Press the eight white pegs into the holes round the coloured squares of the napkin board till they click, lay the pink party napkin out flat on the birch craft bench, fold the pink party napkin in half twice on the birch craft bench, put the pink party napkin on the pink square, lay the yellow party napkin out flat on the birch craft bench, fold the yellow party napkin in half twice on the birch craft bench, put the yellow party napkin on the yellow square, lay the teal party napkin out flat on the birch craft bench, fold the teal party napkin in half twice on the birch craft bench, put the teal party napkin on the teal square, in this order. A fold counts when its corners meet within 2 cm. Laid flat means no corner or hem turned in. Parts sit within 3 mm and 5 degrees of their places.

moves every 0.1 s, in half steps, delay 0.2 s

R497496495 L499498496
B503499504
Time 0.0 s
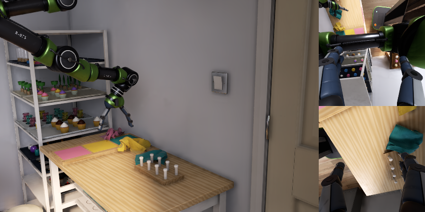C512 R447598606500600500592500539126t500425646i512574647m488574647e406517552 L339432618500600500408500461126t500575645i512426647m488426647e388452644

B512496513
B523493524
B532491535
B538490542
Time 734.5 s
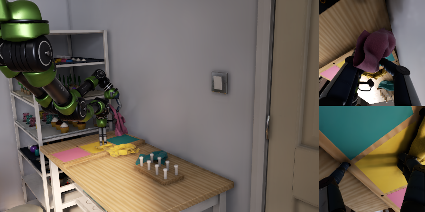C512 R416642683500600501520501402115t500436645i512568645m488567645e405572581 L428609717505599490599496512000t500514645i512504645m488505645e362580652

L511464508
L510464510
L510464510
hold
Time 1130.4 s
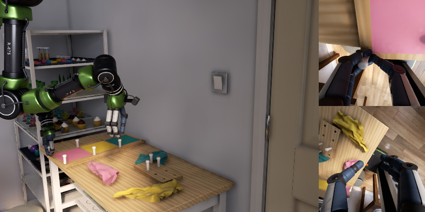C512 R462579518500600500469500405038t500472645i512527646m488527647e376550514 L355642640493599512556514418000t500505643i512492646m488497645e316548577

L498500500500500500500
hold
Li500497501
hold
Lt500509502i500492501m500486502
Lt500519503i500483501m500476502
Lt500523503i500481500m500473502
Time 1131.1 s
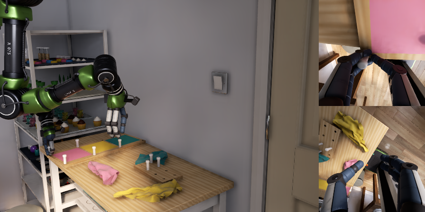C512 R462579518500600500469500405038t500472645i512527646m488527647e376550514 L355642640493599512556514418000t500506643i512491646m488496645e316548577

Lt500524503i500482500m500472502
Lt500522504i500485501m500474503
Lt500521504i500487501m500476503
Lt500519504m500478503
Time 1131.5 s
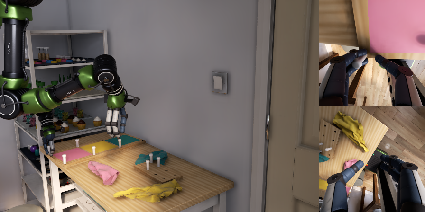C512 R462579518500600500469500405038t500472645i512527646m488527647e376550514 L356642639493599511556513418019t500517642i512479645m488483644e316548577

Lt500519505i500490502m500478504
hold
L497504505t500517505i500492502
hold
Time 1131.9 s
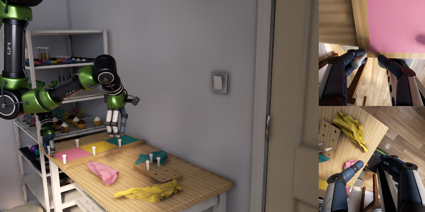C512 R462579518500600500469500405038t500472645i512527646m488527647e376550514 L356641639494599511556512418028t500523644i512476646m488478645e316548577

Lt500514504i500495501m500486502
Lt500511503i500505500m500510500
Lt500509503i500509500m500517499
Lt500508502i500509499m500517498
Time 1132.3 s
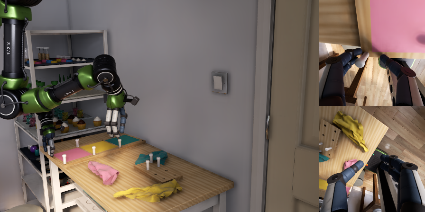C512 R462579518500600500469500405038t500472645i512527646m488527647e376550514 L355640640493599511556513418046t500528646i512469648m488460648e316548577

Lt500507502
Lt500506502m500505499
Lt500505502i500502499m500505499
Lt500504501i500502499
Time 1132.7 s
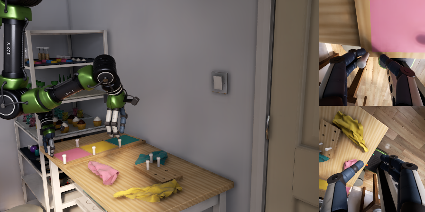C512 R462579518500600500469500405038t500472645i512527646m488527647e376550514 L355640640493599511556513418033t500527647i512478647m488476647e316548577

Lt500503501i500503499m500505499
Lt500502501m500505499
Lt500505501i500499500m500503499
L496514501t500514500i500489500m500493499
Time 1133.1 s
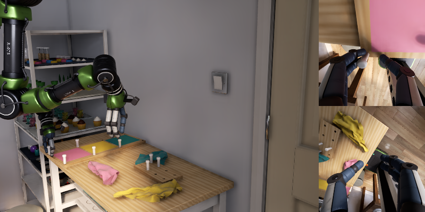C512 R462579518500600500469500405038t500472645i512527646m488527647e376550514 L355640640493599511556513418032t500527647i512478646m488477647e316548577

L493514505502500502500t500521499i500482500m500486499
L491510506t500523499i500483500m500483499
L491502504t500522500i500492500m500490500
L494500501502498502500t500520500
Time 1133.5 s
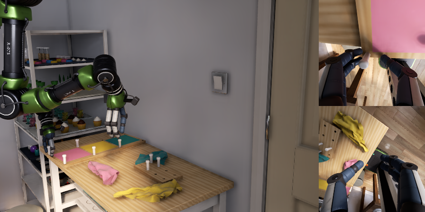C512 R462579518500600500469500405038t500472645i512527646m488527647e376550514 L355641641493599511556513418045t500531645i512467647m488469646e316548577

Li500501500
Lm500501500
Lt500504500
Lt500501500
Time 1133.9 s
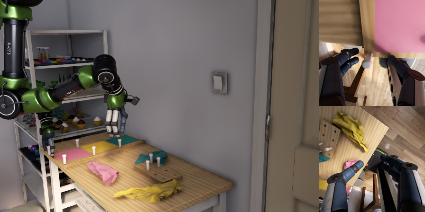C512 R462579518500600500469500405038t500472645i512527646m488527647e376550514 L354640641492599511557513419069t500548645i512462647m488462646e317548577

Lt500498500
Lt500496501
Lt500494501
Lt500492501
Lt500491500
Lt500491500
Lt500492500
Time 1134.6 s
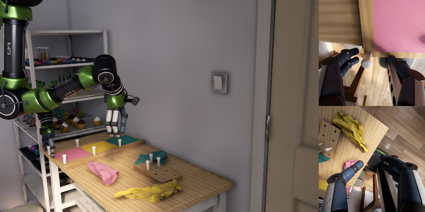C512 R462579518500600500469500405038t500472645i512527646m488527647e376550514 L354640641492599511557513419066t500546646i512463647m488463646e317548577

L498500502t500493500
L498494502500502500500
L496486501496502497500
L495476503493500495500t500501500
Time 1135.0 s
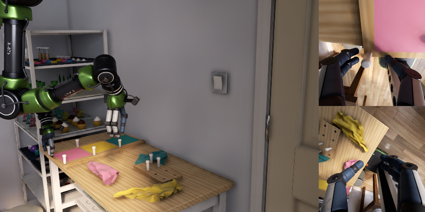C512 R462579518500600500469500405038t500472645i512527646m488527647e376550514 L354640641492599511557514419057t500537645i512463647m488463646e317548577

L495470505489500494500t500503500
L495466507487500491500
L495466507487502491500
L495470507489502494500
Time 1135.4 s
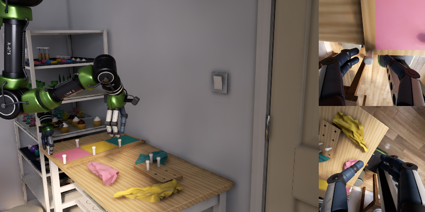C512 R462579518500600500469500405038t500472645i512527646m488527647e376550514 L353637642495600508557510418056t500536645i512463647m488463646e318548577

L495478505493500496500
hold
L498494502498500500500
L498498500
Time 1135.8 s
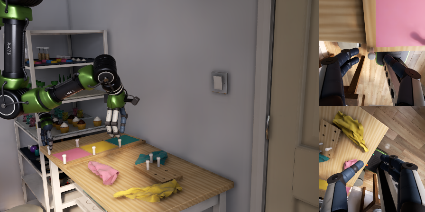C512 R462579518500600500469500405038t500472645i512527646m488527647e376550514 L353632643499600502556502417058t500537645i512463647m488463646e320549578

hold
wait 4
L500502498
hold
hold
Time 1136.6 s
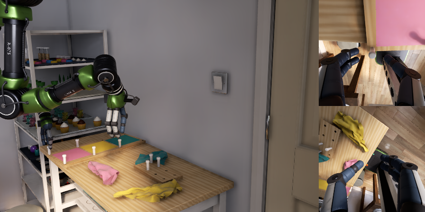C512 R462579518500600500469500405038t500472645i512527646m488527647e376550514 L353631643499600501556501417058t500537645i512463647m488463646e321549578

L498500500
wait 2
L498490502498500498500
L495482503
L491480513498498498500
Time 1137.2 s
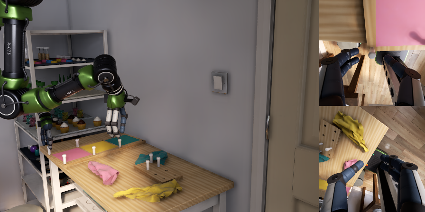C512 R462579518500600500469500405038t500472645i512527646m488527647e376550514 L353632643499600501556501417058t500537645i512463647m488463646e320549578

L486484522
L482490531
L479496535
L481500533
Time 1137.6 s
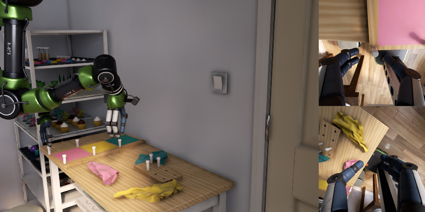C512 R462579518500600500469500405038t500472645i512527646m488527647e376550514 L351629645500600500557500418058t500538645i512463647m488463646e322549579

L485502526
hold
L495500507
hold
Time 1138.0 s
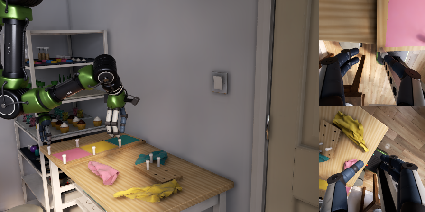C512 R462579518500600500469500405038t500472645i512527646m488527647e376550514 L348629650500600500557500418058t500538645i512463647m488463646e324550583

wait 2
L498500498
L500502498
L500504498
L500506498
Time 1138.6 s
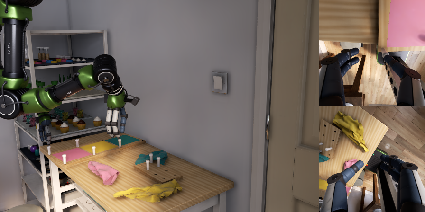C512 R462579518500600500469500405038t500472645i512527646m488527647e376550514 L348629651500600500557500418058t500538645i512463647m488463646e324550583

L498506498
L498508500
L498508500
L498508500
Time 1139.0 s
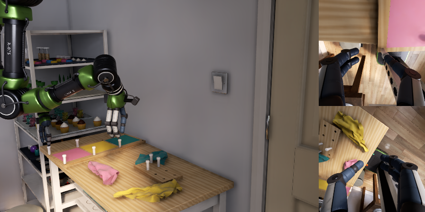C512 R462579518500600500469500405038t500472645i512527646m488527647e376550514 L348630651500600500557500418058t500538645i512463647m488463646e324550584

L498510500
L498512502
L498514502
L498514502
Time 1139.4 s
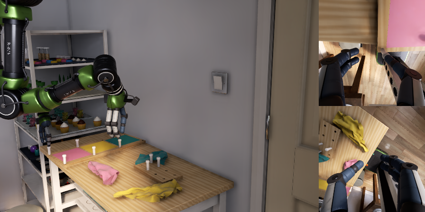C512 R462579518500600500469500405038t500472645i512527646m488527647e376550514 L348630650501600499557499418059t500539645i512463647m488463646e324550584

L498500500500500500500t500499501
hold
hold
hold
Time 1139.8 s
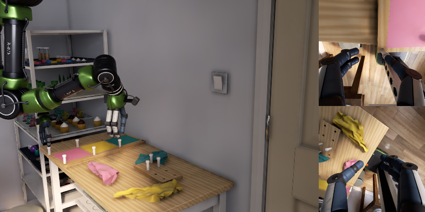C512 R462579518500600500469500405038t500472645i512527646m488527647e376550514 L348631651501600498557498418059t500539645i512463647m488463646e324550585

hold
Lt500498500
hold
L500496500502500502500
L502486500
L504472499
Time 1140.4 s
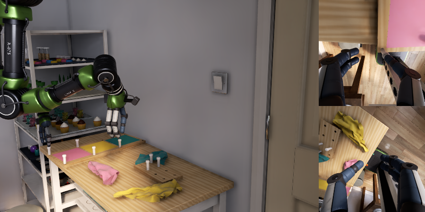C512 R462579518500600500469500405038t500472645i512527646m488527647e376550514 L348630650501600499557498418058t500538646i512463647m488463646e324550584

L507460497502500500500t500500499
L507458495
L507464495t500501500
L505476497
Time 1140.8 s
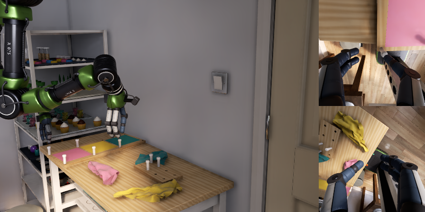C512 R462579518500600500469500405038t500472645i512527646m488527647e376550514 L349626651500600500557500418057t500537645i512463647m488463646e324550583

hold
L500494500
hold
hold
